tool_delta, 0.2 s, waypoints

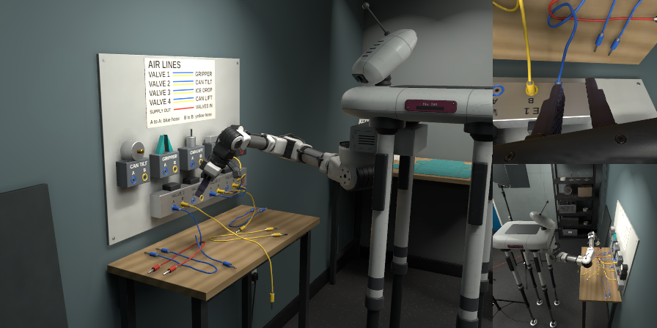R -162 422 1661, -50 86 9, -17 1 -99, 27. Base. Camera 1491, 0 19 98, 100 0 0

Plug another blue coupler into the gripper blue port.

R522515498484501472500
